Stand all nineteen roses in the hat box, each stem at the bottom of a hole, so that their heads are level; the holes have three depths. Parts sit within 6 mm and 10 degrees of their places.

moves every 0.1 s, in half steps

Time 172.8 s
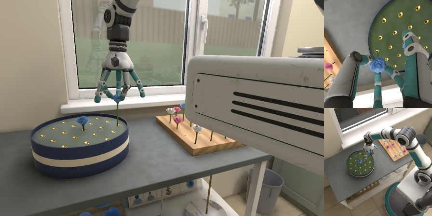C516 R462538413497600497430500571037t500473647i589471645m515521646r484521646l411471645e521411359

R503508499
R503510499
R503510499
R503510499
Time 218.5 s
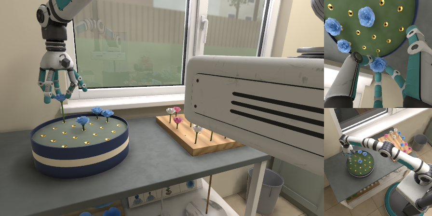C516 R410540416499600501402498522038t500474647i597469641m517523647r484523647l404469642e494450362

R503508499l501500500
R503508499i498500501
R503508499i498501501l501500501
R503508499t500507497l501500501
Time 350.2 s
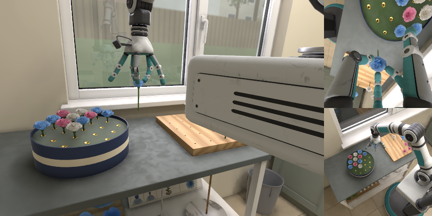C516 R477525421499600497506503600038t500473646i595469643m516522646r484522646l410471645e532404358

R431496448
R431494445
R429494444
R428494445502500501500m498496499r504497498
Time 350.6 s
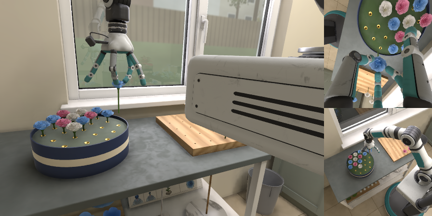C516 R461524409499600498506502600038t500473646i595469643m516522646r484522646l410471645e526405353

R430496446
R431496445500500500500
R432496443500500500500
R432496443
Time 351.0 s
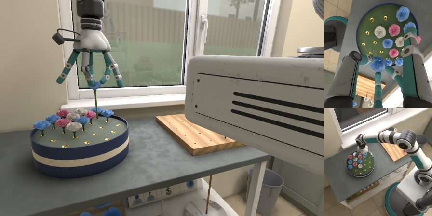C516 R445524397500600499506501600038t500473646i595469643m517522646r485522646l410471645e518407349

R432496443
R431494445500500500500
R432492446
R434494447502500501500
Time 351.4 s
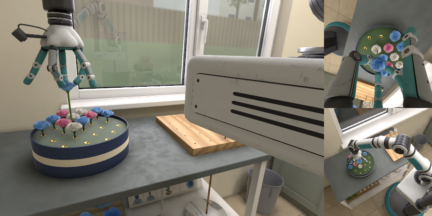C516 R429523385500600499506501600038t500473646i595469643m517522646r485522646l410471645e511411345

R442504454
R454522464
R473536476
R489540488m496497498r502497499
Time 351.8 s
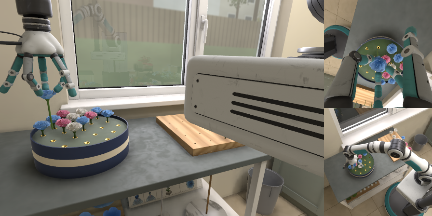C516 R420529377501600500506500600038t500473646i595469643m517522646r485522646l410471645e504417342

R498536496
R503526499
R504516500
hold
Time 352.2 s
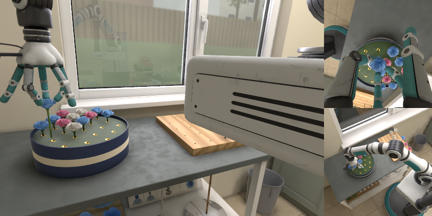C516 R420535377500600500506500600038t500473646i595469643m516522646r484522646l410471645e501420343

hold
hold
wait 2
R506498501
hold
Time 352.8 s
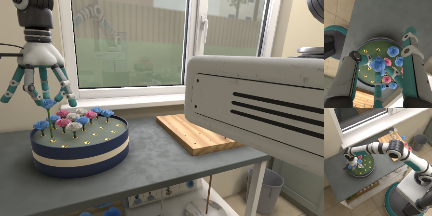C516 R420535378500600500506500600038t500473646i595469643m516522646r484522646l410471645e501420343

hold
hold
R503500499
R502504501503500499500
R502506501
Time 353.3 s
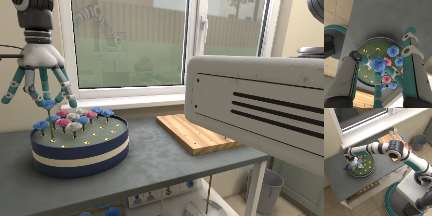C516 R420535378500600501506499600038t500473646i595469643m516522646r484522646l410471645e501420343

R503508499
R503508499
R503510499
R503510499
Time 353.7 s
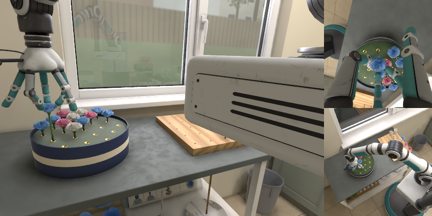C516 R420538378500600501506499600038t500473646i595469643m516522646r484522646l410471645e500421343

R503508499
R503508499
R503508499
R503508499
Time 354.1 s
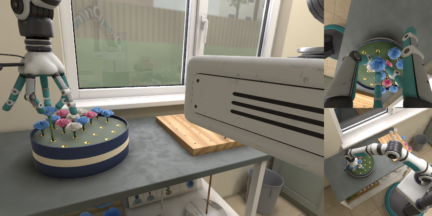C516 R420540378500600501506499600038t500473646i595469643m516522646r484522646l410471645e500422344

R503508499
R504510498
R503510499
R503510499
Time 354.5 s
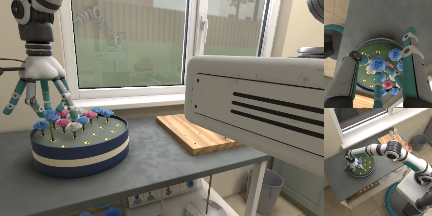C516 R420543378500600501506499600038t500473646i595469643m516522646r484522646l410471645e499423344

R503508499
R503506499
hold
R502502501
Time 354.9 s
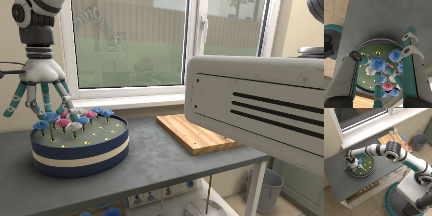C516 R420545378500600501506499600038t500473646i595469643m516522646r484522646l410471645e498424344

hold
R504502500m498496498r503496498
R504502500
R503504499
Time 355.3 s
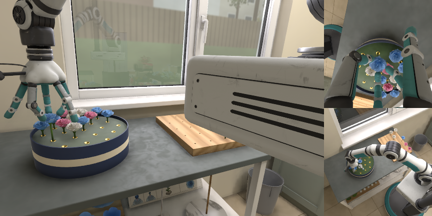C516 R420546378500600501506499600038t500473646i595469643m517522646r484522646l410471645e498425344

R503502499
R503504499
R502508501
R502510501
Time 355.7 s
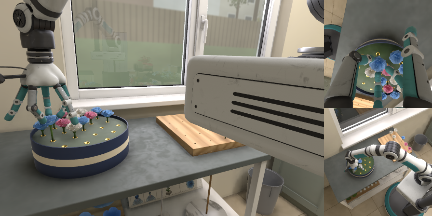C516 R420548378500600501506499600038t500473646i595469643m517522646r484522646l410471645e497426345

R502508501
R503508499
R503506499
R503504499
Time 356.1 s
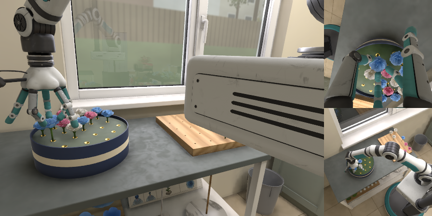C516 R420550378500600501506499600038t500473646i595469643m517522646r484522646l410471645e496427345

R503502499
R503502499
R503502499
R504504500
R503498499
hold
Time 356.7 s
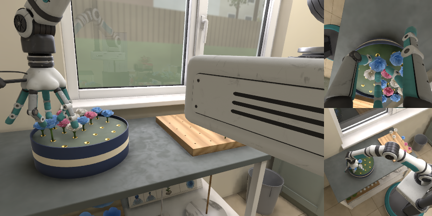C516 R420550378500600501506499600038t500473646i595469643m517522646r484521646l410471645e496427345

hold
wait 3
R504490500
R504482500
R503472499
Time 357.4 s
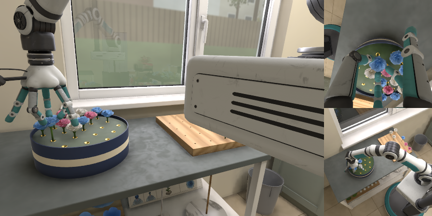C516 R420548378500600501506499600038t500473646i595469643m517522646r484521646l410471645e497426345

R501464498
R503456499
R504456500501500498500
R502454501
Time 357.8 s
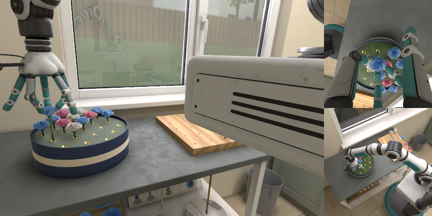C516 R420539378501600501506498600038t500473646i595469643m517522646r484522646l410471645e499422344

R502454501
R502454501
R507456500
R515466491m497497499r502497499
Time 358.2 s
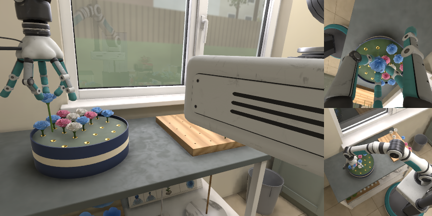C516 R421530378501600502506498600038t500473646i595469643m517522646r484522646l410471645e502418342

R525478483
R532490480
R537498478
R538504477
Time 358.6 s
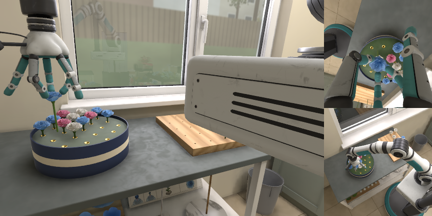C516 R427528374501600502506498600038t500473646i595469643m516522646r484522646l410471645e507413340

R538506477
R532514480
R521518485
R513520491
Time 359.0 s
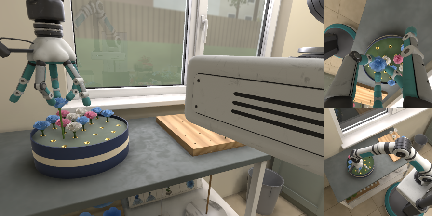C516 R433532370501600502506498600038t500473646i595469643m516522646r484522646l410471645e510410338

R505516496
R503508499
hold
hold
R503498499r504497498
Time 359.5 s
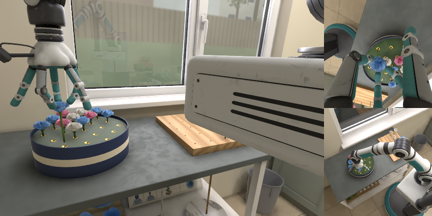C516 R433534370501600502506498600038t500473646i595469643m516522646r484522646l410471645e509410338

R501502498499500502500
R501506498498500503500
R503508499498500503500
R503508499500500504500
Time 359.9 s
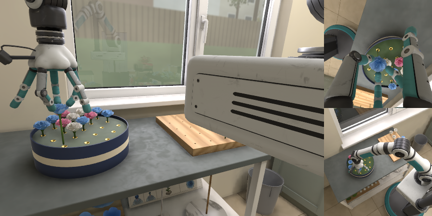C516 R433536369499600500506500600038t500473646i595469643m517522646r485522646l410471645e508411339

R503510499
R503510499
R503510499
R503508499
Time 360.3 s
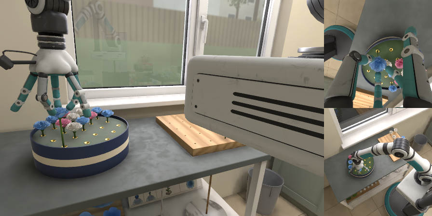C516 R432538369498600501506500600038t500473646i595469643m517522646r485522646l410471645e508412339

R503508499
R503510499
R503510499r502497499
R503510499
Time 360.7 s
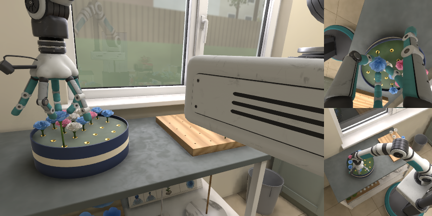C516 R432541369498600501506500600038t500473646i595469643m517522646r484522646l410471645e507413340

R503508499
R503508499
R503510499
R504510500
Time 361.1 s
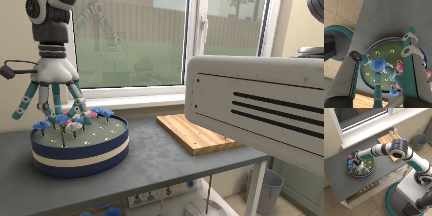C516 R432544369498600501506499600038t500473646i595469643m517522646r484522646l410471645e506414340

R504508500
R503504499
R501502498
R501502498
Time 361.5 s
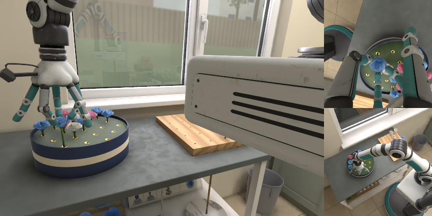C516 R432545369498600501506500600038t500473646i595469643m517522646r484522646l410471645e505415340

R503502499
R503504499
R503498499
hold
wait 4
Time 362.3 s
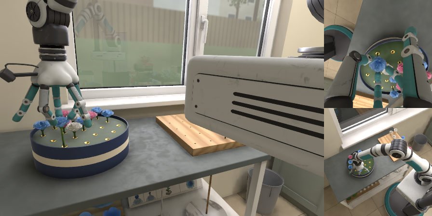C516 R432545369498600501506499600038t500473646i595469643m517522646r484522646l410471645e505415340

R503492499
R503482499
R502472501
R503464499
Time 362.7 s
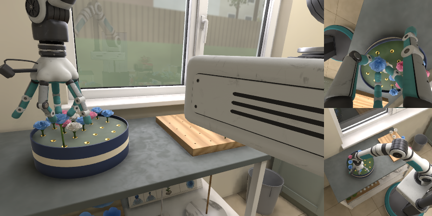C516 R432542370498600501506499600038t500473646i595469643m517522646r484522646l410471645e506413340

R503458499
R503456499500502500500
R504456500498506499500
R504458500500506500500
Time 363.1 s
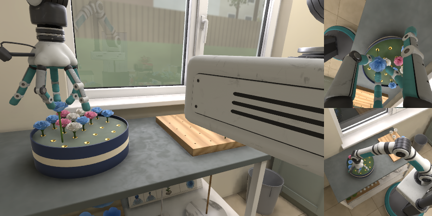C516 R432533369498600500509500600038t500473646i595469643m517522646r484522646l410471645e510409338

R515466507500506500500
R526478511500508500500
R535492515500508500500
R539500517500508500500
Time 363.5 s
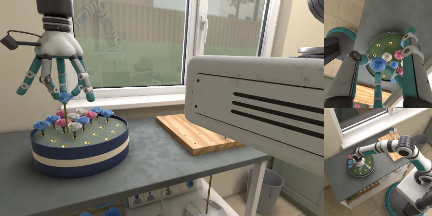C516 R437528372498600501514500599038t500473646i596469643m517522646r484522646l410471645e514406338

R539504517500508500500
R539506517500506500500
R534514514500506500500
R525518509500506500500
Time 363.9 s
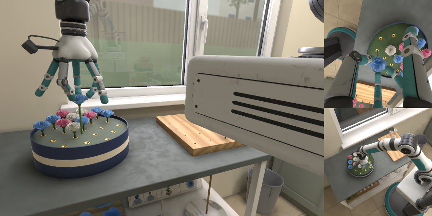C516 R444530375498600500519500598038t500473646i596469643m517522646r484522646l410471645e517404340

R516518505
R506514501500504500500
R503508499
R503502499
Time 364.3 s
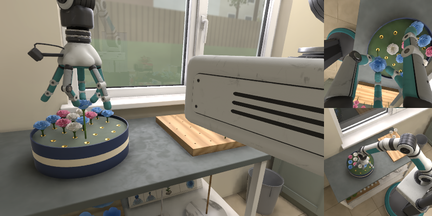C516 R446534376498600500522500598038t500473646i596469643m517522646r484522646l410471645e517405341

hold
hold
R503500499
R502504501503500499500
R503508502m496496498r503498499
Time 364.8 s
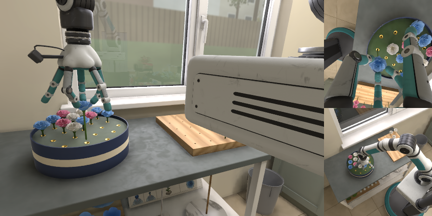C516 R446535376499600501522499598038t500473646i596469643m517522646r484522646l410471645e516405341

R504510500501500498500
R504508500
R503508499
R503508499
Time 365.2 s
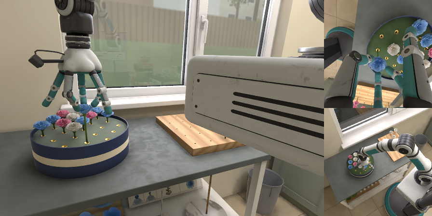C516 R446538376500600502522499598038t500473646i596469643m516522646r484522646l410471645e515406341

R503510499
R504510500
R504508500
R504508500
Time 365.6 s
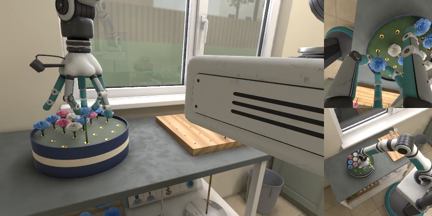C516 R446540377500600502522499598038t500473646i596469643m516522646r484522646l410471645e514407342

R503508499
R503508499
R503508499
R504510500
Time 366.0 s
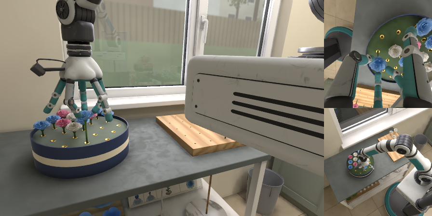C516 R447542376500600502522499598038t500473646i596469643m516523646r484522646l410471645e513409342

R504510500
R503508499
R503508499
R503508499
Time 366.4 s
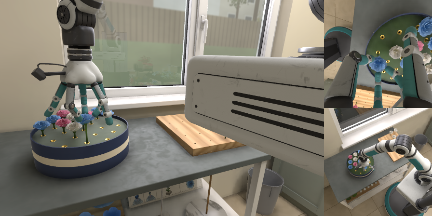C516 R447545377500600502522499598038t500473646i596469643m516523646r484522646l410471645e512410343

R503510499
R502510501
R502508501
R503508499t500504499r503497498
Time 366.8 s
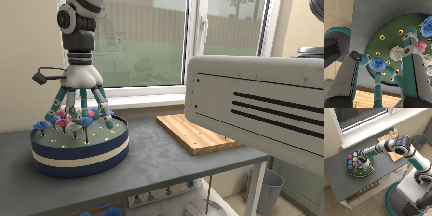C516 R447547377500600502522499598038t500473646i596469643m516523646r484522646l410471645e510411344

R503508499
R503510499
R502510501
R502510501
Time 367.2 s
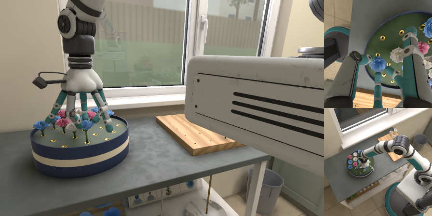C516 R446550377500600501522499598038t500473646i596469643m516522646r484522646l410471645e509412344

R504508500
R504508500
R503508499
R502510501
